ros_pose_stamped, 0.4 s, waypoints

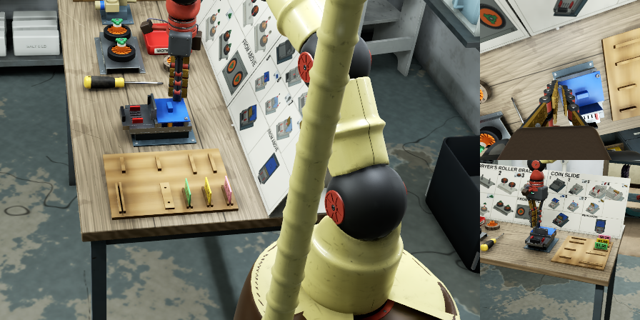R 761 -99 81, 0 0 -100, -84 55 0, 8. Base. Camera -655 734 1113, 65 -48 -60, -53 -84 10
pose: {position: {x: 0.7610, y: -0.0987, z: 0.0807}, orientation: {x: -0.474, y: 0.880, z: 0.000, w: 0.002}}
gripper: {position: 0.0077}
base: {forward: 0.0000, left: 0.0000, turn_left: 0.000}

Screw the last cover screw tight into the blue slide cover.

pose: {position: {x: 0.7626, y: -0.0994, z: 0.0805}, orientation: {x: -0.332, y: 0.943, z: 0.001, w: 0.001}}
gripper: {position: 0.0068}
